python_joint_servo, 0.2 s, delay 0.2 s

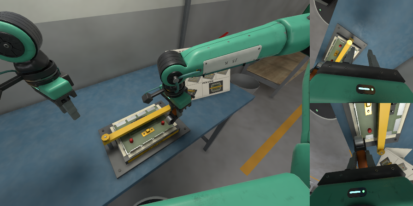R joints 119 35 -109 127 -78 87 -27, 444 -157 1022, 8 -21 -97, 92 39 -1, 28. L joints 121 51 -97 126 115 -92 -146, 427 194 1110, 0 0 -100, 65 76 0, 41. Torso joints 603. Base. Head -10 45. Camera 143 -17 1395, 69 -12 -71, -17 -98 0
right.servo_j([2.073, 0.618, -1.907, 2.224, -1.369, 1.519, -0.464])
right.gripper.move(0.028)
left.servo_j([2.110, 0.888, -1.694, 2.207, 2.012, -1.611, -2.549])
left.gripper.move(0.041)
torso.move(0.603)
base.move(0.000, 0.000, 0.000)
head.move(-0.176, 0.786)

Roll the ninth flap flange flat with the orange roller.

right.servo_j([2.070, 0.617, -1.909, 2.216, -1.372, 1.519, -0.471])
right.gripper.move(0.000)
left.servo_j([2.105, 0.884, -1.697, 2.199, 2.007, -1.610, -2.554])
base.move(-0.091, 0.029, 0.001)
head.move(-0.175, 0.786)
